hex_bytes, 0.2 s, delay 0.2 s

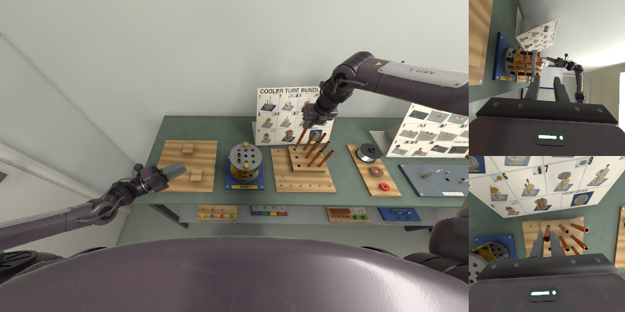R 320 492 490, 0 97 24, 100 1 -1, 13. L -197 511 288, 88 0 48, 0 -100 0, 28. Base. Head 0 56. Camera 1562, 0 83 55, 100 0 0

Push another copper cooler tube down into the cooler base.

7B060E6ED800800800EDA8057FE7FE800800800BF0800800800800800
